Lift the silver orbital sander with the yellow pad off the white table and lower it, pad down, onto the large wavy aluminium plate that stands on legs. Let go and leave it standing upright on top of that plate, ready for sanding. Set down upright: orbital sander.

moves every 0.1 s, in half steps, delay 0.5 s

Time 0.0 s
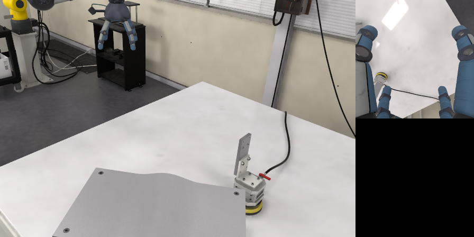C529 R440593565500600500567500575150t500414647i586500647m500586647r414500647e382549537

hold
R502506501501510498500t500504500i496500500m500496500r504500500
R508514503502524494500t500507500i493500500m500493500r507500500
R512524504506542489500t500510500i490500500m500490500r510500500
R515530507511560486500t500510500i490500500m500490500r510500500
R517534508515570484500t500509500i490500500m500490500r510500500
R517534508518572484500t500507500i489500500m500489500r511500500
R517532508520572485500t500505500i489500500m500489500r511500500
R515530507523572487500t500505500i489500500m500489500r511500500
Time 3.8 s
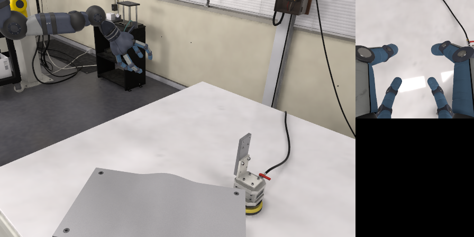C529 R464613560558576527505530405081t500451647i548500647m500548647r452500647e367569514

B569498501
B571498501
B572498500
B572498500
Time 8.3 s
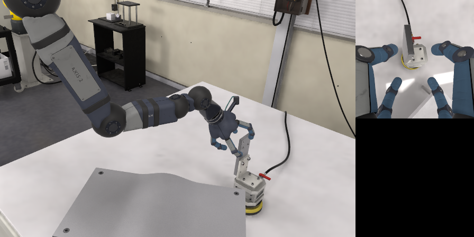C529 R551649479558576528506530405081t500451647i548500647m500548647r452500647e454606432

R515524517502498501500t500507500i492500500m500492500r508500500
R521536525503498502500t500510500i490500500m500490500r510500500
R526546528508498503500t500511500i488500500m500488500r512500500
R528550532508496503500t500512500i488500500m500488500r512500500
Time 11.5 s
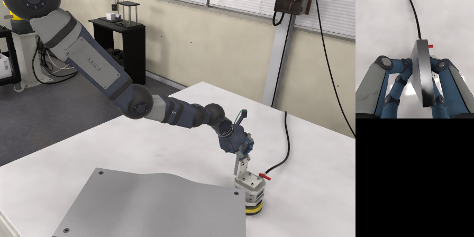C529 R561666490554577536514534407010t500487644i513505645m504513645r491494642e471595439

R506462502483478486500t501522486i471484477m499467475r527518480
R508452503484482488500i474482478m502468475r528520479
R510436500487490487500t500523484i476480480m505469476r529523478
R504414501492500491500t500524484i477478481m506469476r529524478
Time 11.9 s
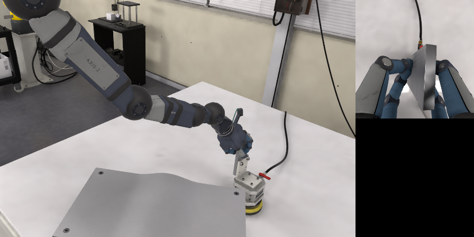C529 R560665489553577535530522407010t500487644i510507644m499513645r490492643e470596439

R502400501497506495500i476477480r529526477
R503390500498510496500
R504384498i476475480m506468476r530527477
R502380497497506495500
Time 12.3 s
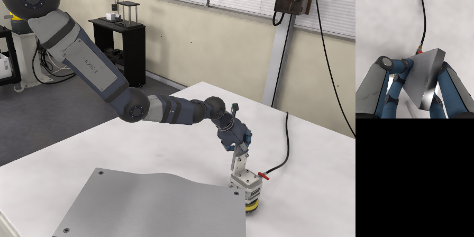C529 R560657489553577535543510410008t500487645i506508642m495511644r489490643e468597438

R499382492495506496500
R497382488t500525483i475475479m507468475r530527476
R497396482498502496500
R500420474498502496500
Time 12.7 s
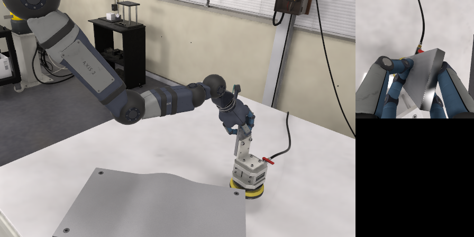C529 R560637489555577532539510409008t500487645i506508642m496511644r489490643e467598438

R505450471
R510472475m508468474r530527475
hold
hold
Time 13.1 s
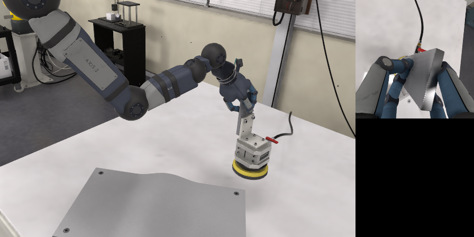C529 R557616488556577530536509407008t500487645i507508643m496511645r490490644e469596442

hold
hold
hold
R500490474498502496500t499525483m509467473
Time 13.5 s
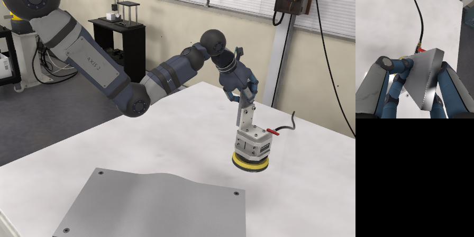C529 R557610486556577530536509407008t500487645i507508643m497511645r490490644e469595442

R492490458498506496500
R482492439498508496500t499525483
R475492426497510498500t499525483
R466492417497512498500t499525483
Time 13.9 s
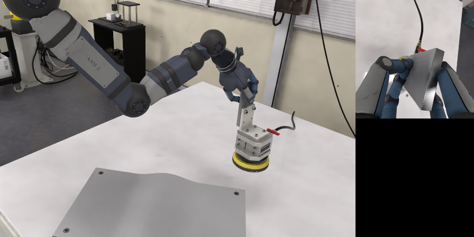C529 R557610486556577530536509407008t500487645i507508643m497511645r490490644e469595442

R463492409497516498500t499525483
R460490409498518496500t498525483
R457492409498518496500t498525482
R456494411495518496500t498525482
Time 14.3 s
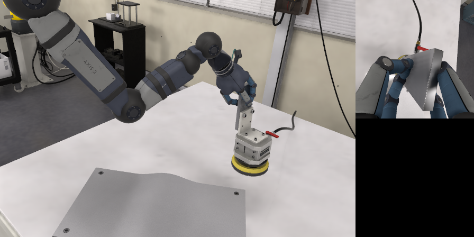C529 R552611476557577528531511406008t500487645i508507643m498511645r490490644e465599437

R457496412495518496500t498525482m509467472
R461498418495518496500t498525482
R463502424494518498500t498525482
R470504438494514498500t498525482
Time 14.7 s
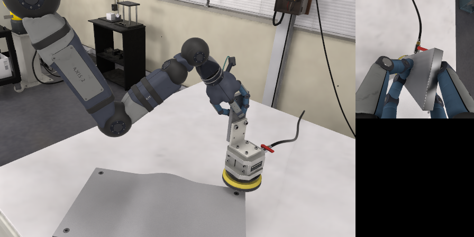C529 R543611458560577522520512403008t500487645i508507643m498511645r490490644e456605429

R478508454495510496500t498525482
R488510473495508496500t498525482i474476477
R496512486t498525482m510466472
R501510493t500523485i471493477m502468475r531510477
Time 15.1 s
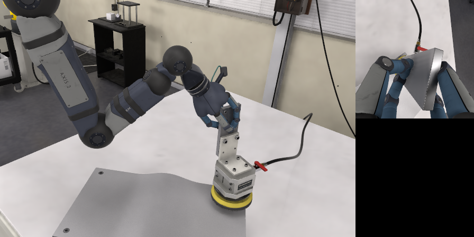C529 R534613441562577514508512401008t500487645i508507643m498511645r490490644e446609423

R499508494495502496500
R501502496497504498500
R499500494498506499500i473491478
R498502493500506497500
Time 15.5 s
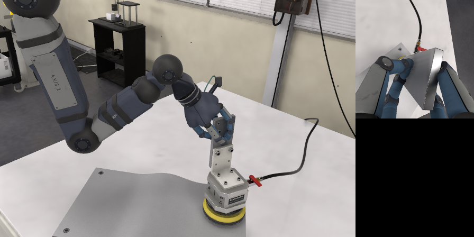C529 R531617434562577511503512401008t500487645i508507643m498511645r490490644e440611421

R498504493501506498500
hold
hold
hold
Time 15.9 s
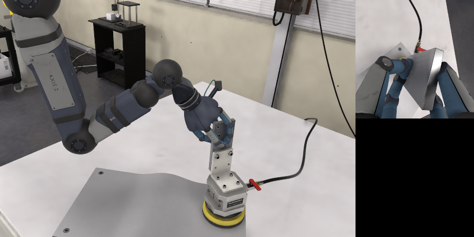C529 R531619435563577510501512401009t500487645i507508643m497511645r490490643e439611420

hold
hold
R495502493
hold
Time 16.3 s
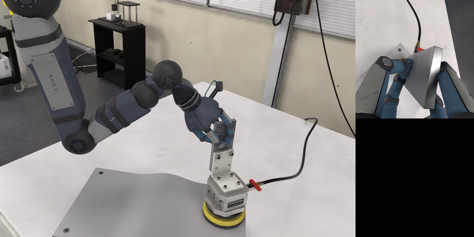C529 R532619435564576510500513401009t500487645i507508643m497511645r490490643e438611420

R498510493502504501500t500519489i479493485m503474482r524504484
R498508493509514502500t500507497i492497496m501490495r509503496
R495504493517524504500t500500499i500501500m499500500r499500500
R495504493522528505500t500500499i500500499m499501500
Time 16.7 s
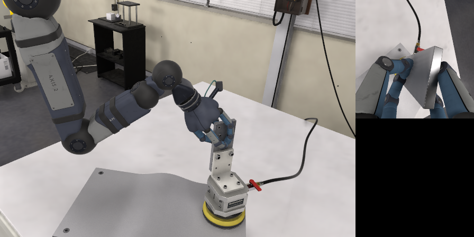C529 R531619435564576510500513401009t500487645i507508643m497511645r490490643e438611420

R498502496522528505500t500500499i499500499r499500499
R498502496519526505500t500501499i500500499m499500499
R498500496519524505500t500500499i502500500m499501499r498500500
R500494497516522502500t500495499i509498501m500507499r492503501
R501488498514518501500t500490499i514497502m500512499r487506502
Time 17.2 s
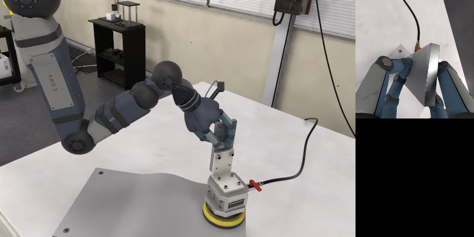C529 R531619434564576510489522403013t500484646i510508644m498513646r489490644e438611420

R502476497511514499500t500485499i517494502m501516498r484508502
R502462497508508496500t500483500i517495502m501515500r484506502
R506440499506504492500t500482499i516496501m501512501r486504501
R512420502504502488500t500487500i514498501m501511502r487502501
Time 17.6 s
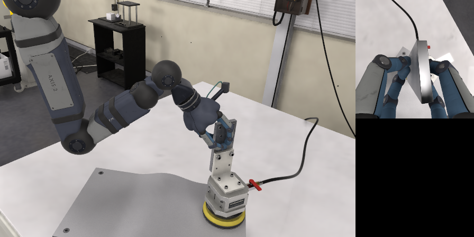C529 R531619434564576510472535410021t500481646i511508644m499517647r487490644e438611420

R517410504503502487500t500492501i513499500m501511501r487502500
R520408503501500486500t500495501i513499500m500511500r487501500
R523408503501500486500t500493501i513499500m500512500r487501500
R526412503501500486500t500491500i512499500m500512500r488500500
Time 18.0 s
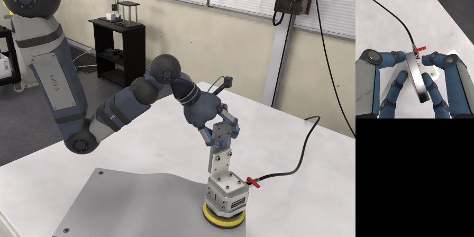C529 R532611434567573510467542416054t500463646i529502646m499533645r470498646e442610421

R526428503503500487500t500490500i511500500m500511500r489500500
R520448503502500491500t500494500
R509472502501500496500t500498500
R504490501i502500500m500502500
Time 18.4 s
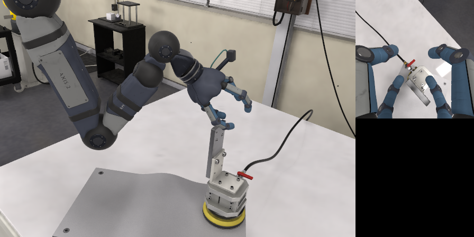C529 R536592435575565511471547417078t500451646i545500646m500545646r455500646e456606423

hold
hold
hold
hold
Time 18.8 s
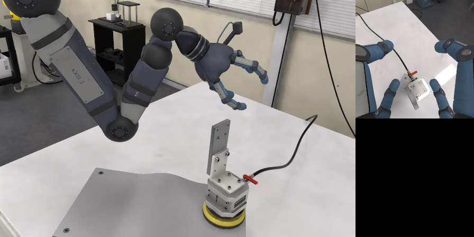C529 R541577435580559512475550417099t500441646i556500647m500556647r443500647e465602424

hold
hold
hold
hold
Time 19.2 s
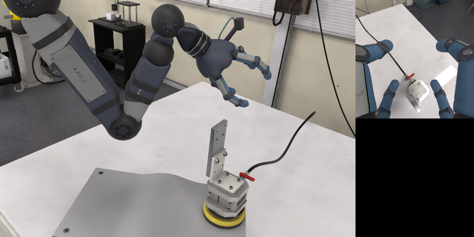C529 R541577435580559512475551418100t500442646i557500647m500558647r443500647e465602424

hold
hold
hold
hold
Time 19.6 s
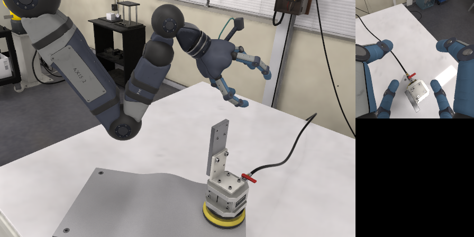C529 R541577435580559512475551418100t500442646i557500647m500558647r443500647e465602424

hold
hold
hold
hold
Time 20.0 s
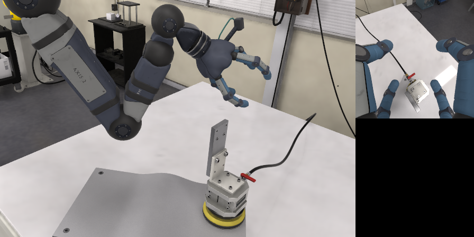C529 R541577435580559512475551418100t500442646i557500647m500558647r442500647e465602424

hold
hold
hold
hold
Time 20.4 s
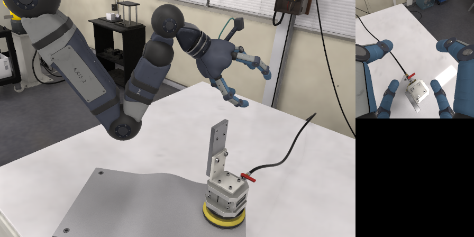C529 R541577435580559512475551418100t500442646i557500647m500558647r443500647e465602424

hold
hold
hold
hold
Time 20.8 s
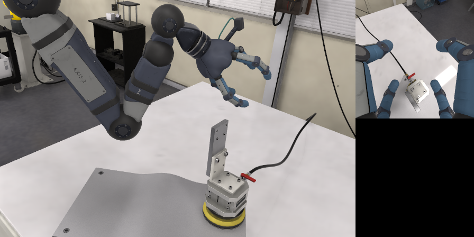C529 R541577435580559512475551418100t500442646i557500647m500558647r443500647e465602424

hold
hold
hold
hold
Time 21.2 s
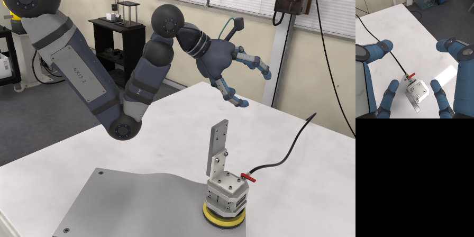C529 R541577435580559512475551418100t500442646i557500647m500558647r443500647e465602424

hold
hold
hold
hold
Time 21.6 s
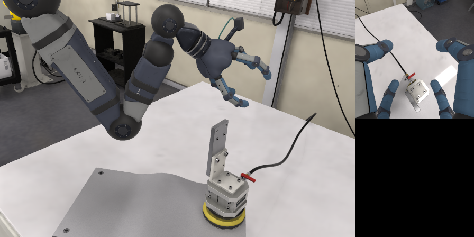C529 R541577435580559512475551418100t500442646i557500647m500558647r442500647e465602424

done
